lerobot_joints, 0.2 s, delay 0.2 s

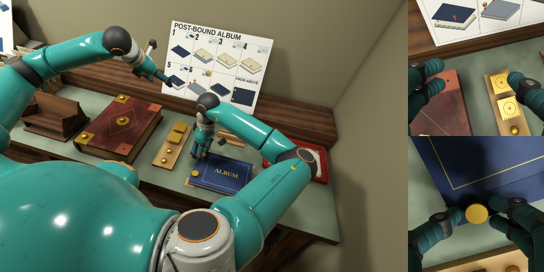R joints 77 52 -60 107 -99 95 87, 446 -140 43, 0 0 -100, -95 30 0, 27, tips 0 -23 146, 12 21 146, -12 22 147. L joints 90 50 -48 108 -117 90 -36, 561 70 243, 59 -18 -79, -30 -95 0, 66, tips 0 42 145, 12 -41 147, -12 -41 146. Torso joints 467. Base. Camera -59 -245 676, 68 14 -72, 28 -96 7
{"right_j1.pos": 77.4, "right_j2.pos": 51.7, "right_j3.pos": -59.5, "right_j4.pos": 106.6, "right_j5.pos": -99.1, "right_j6.pos": 94.7, "right_j7.pos": 86.7, "right_grip.pos": 22, "right_thumb_x.pos": 0.0, "right_thumb_y.pos": -22.8, "right_thumb_z.pos": 145.7, "right_index_x.pos": 11.5, "right_index_y.pos": 21.2, "right_index_z.pos": 146.4, "right_middle_x.pos": -11.5, "right_middle_y.pos": 21.5, "right_middle_z.pos": 146.5, "left_j1.pos": 89.9, "left_j2.pos": 49.5, "left_j3.pos": -47.7, "left_j4.pos": 107.7, "left_j5.pos": -117.2, "left_j6.pos": 89.5, "left_j7.pos": -35.8, "left_grip.pos": 52, "left_thumb_x.pos": 0.0, "left_thumb_y.pos": 41.9, "left_thumb_z.pos": 145.2, "left_index_x.pos": 11.5, "left_index_y.pos": -40.7, "left_index_z.pos": 146.7, "left_middle_x.pos": -11.5, "left_middle_y.pos": -40.7, "left_middle_z.pos": 146.4, "t1.pos": 467.1, "forward.pos": 0.0, "left.pos": 0.0, "turn_left.pos": 0.0}

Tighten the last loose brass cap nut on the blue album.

{"right_j1.pos": 79.1, "right_j2.pos": 52.4, "right_j3.pos": -61.9, "right_j4.pos": 106.6, "right_j5.pos": -98.1, "right_j6.pos": 93.0, "right_j7.pos": 36.1, "right_grip.pos": 22, "right_thumb_x.pos": 0.0, "right_thumb_y.pos": -22.9, "right_thumb_z.pos": 145.6, "right_index_x.pos": 11.5, "right_index_y.pos": 21.3, "right_index_z.pos": 146.4, "right_middle_x.pos": -11.5, "right_middle_y.pos": 21.7, "right_middle_z.pos": 146.5, "left_j1.pos": 89.9, "left_j2.pos": 49.5, "left_j3.pos": -47.7, "left_j4.pos": 107.7, "left_j5.pos": -117.2, "left_j6.pos": 89.5, "left_j7.pos": -35.9, "left_grip.pos": 52, "left_thumb_x.pos": 0.0, "left_thumb_y.pos": 42.2, "left_thumb_z.pos": 145.2, "left_index_x.pos": 11.5, "left_index_y.pos": -41.1, "left_index_z.pos": 146.7, "left_middle_x.pos": -11.5, "left_middle_y.pos": -41.1, "left_middle_z.pos": 146.4, "t1.pos": 467.1, "forward.pos": -0.1, "left.pos": 0.0, "turn_left.pos": 0.0}
